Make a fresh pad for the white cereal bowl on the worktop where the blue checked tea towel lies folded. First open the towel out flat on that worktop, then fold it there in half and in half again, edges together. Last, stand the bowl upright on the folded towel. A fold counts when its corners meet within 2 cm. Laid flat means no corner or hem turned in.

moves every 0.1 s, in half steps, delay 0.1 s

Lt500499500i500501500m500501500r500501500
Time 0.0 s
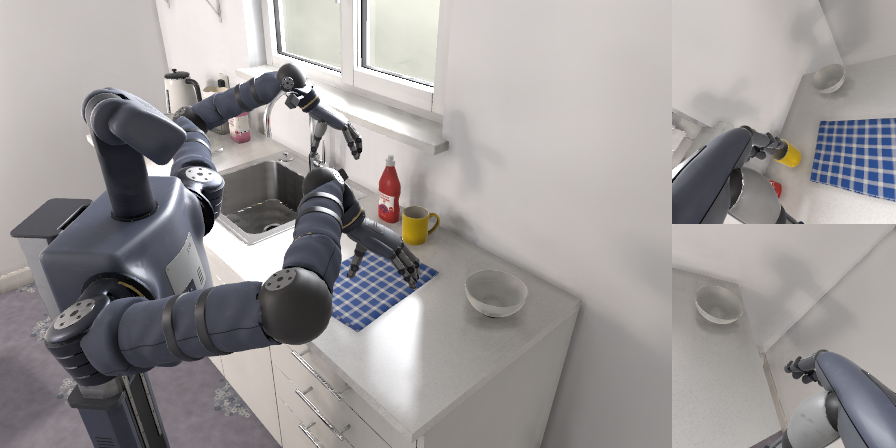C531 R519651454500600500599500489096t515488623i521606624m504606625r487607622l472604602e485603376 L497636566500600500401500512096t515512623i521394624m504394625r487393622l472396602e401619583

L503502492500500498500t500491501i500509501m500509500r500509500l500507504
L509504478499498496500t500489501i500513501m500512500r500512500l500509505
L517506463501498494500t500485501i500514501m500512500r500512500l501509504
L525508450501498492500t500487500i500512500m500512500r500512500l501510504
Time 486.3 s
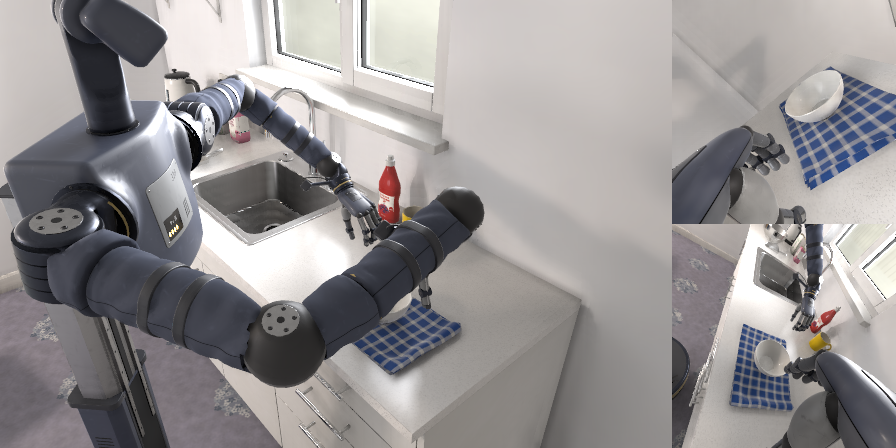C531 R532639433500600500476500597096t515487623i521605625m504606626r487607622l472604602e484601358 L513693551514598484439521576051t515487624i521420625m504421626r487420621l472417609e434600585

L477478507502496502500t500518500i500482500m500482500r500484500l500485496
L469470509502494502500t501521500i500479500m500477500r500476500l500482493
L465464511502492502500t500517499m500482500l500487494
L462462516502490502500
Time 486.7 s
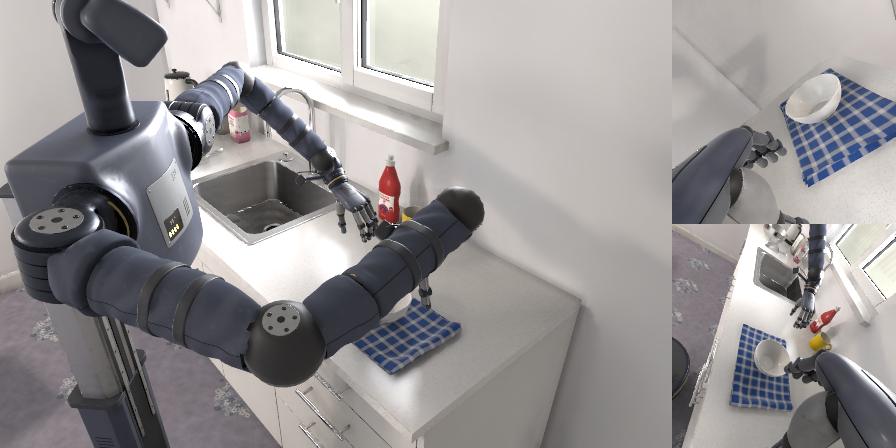C531 R532639433500600500476500597096t515487623i521605625m504606626r487607622l472604602e484601358 L508688553513598485436519575085t515503624i521403626m504403626r487403622l472403606e435589585

L460462516503490504500i500496499
L458462514503492504500
L456462515502492502500
L458460514502492502500
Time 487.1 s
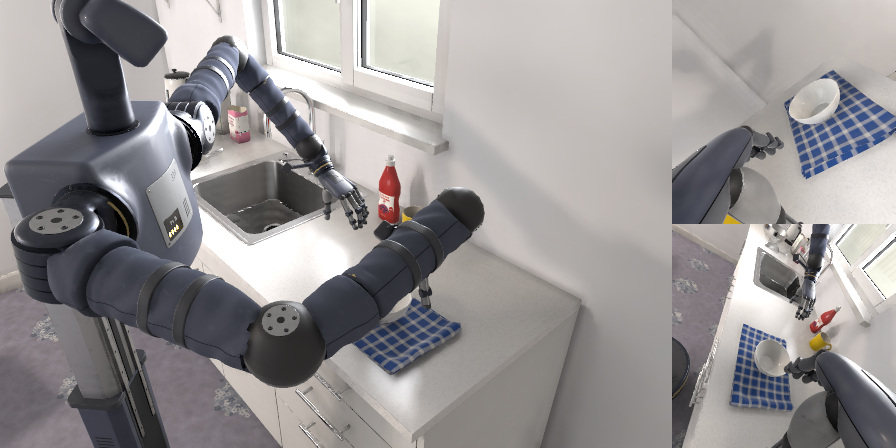C531 R532639433500600500476500597096t515487623i521605625m504606626r487607622l472604602e484601358 L499680556512599488431517570096t515512623i521394624m504394626r487393622l472396602e432573583

L467464511501494504500
L477472507501494504500
L484482504
L490488501500498500500
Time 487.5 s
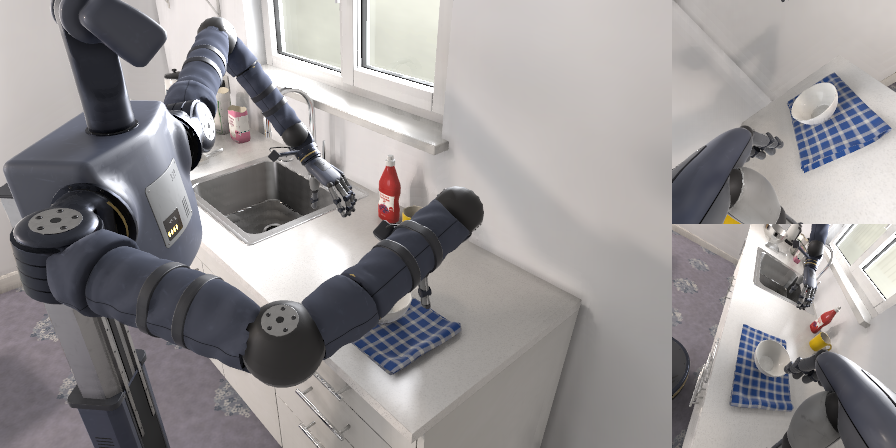C531 R531639433500600500476500597096t515487623i521605625m504606626r487607622l472604602e484601358 L492672559511599490427515566096t515512623i521394624m504394626r487393622l472396602e427563581

hold
hold
hold
L500500500
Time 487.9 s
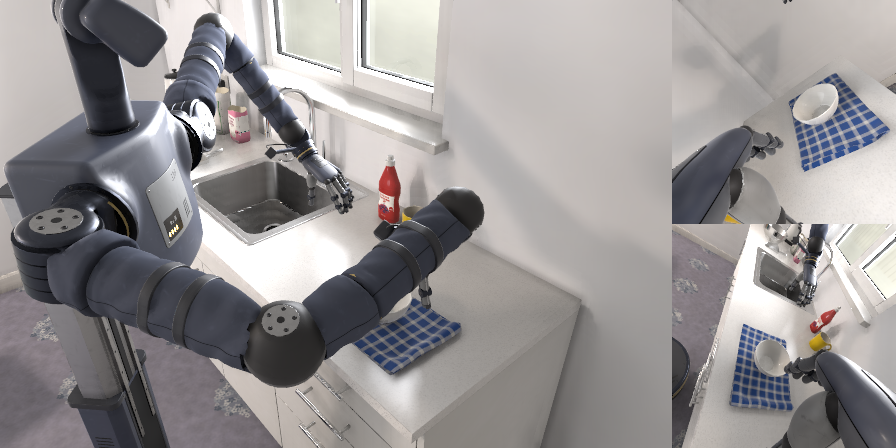C531 R532639433500600500476500597096t515487623i521605625m504606626r487607622l472604602e484601358 L490670559511599490426515566096t515512623i521394624m504394626r487393622l472396602e426561580

hold
hold
hold
hold
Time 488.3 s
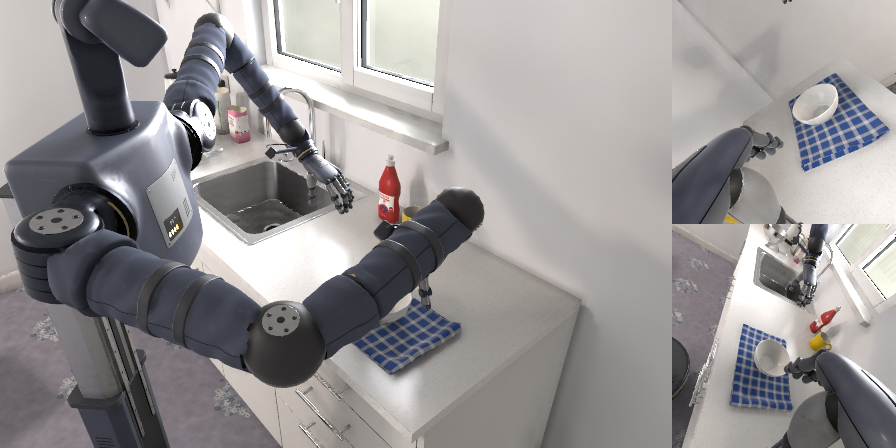C531 R532639433500600500476500597096t515487623i521605625m504606626r487607622l472604602e484601358 L490671559511599490426515566096t515512623i521394624m504394626r487393622l472396602e426561580

hold
hold
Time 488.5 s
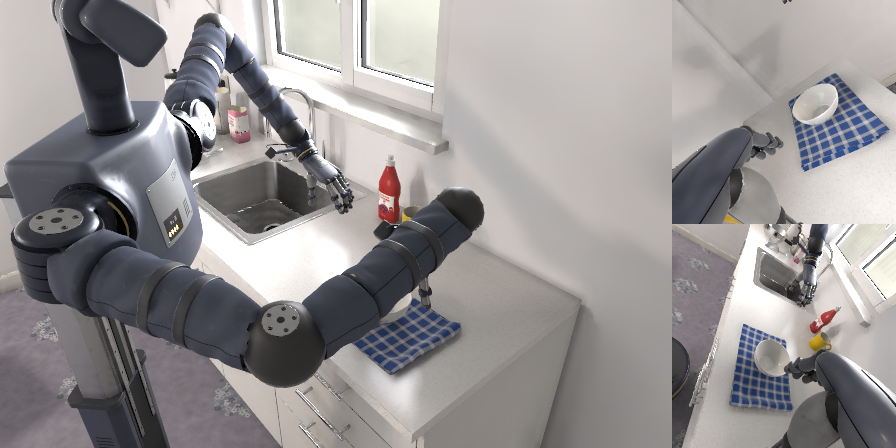C531 R532639433500600500476500597096t515487623i521605625m504606626r487607622l472604602e484601358 L490671559511599490426515566096t515512623i521394624m504394626r487393622l472396602e426561580

hold
hold
hold
hold
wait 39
done
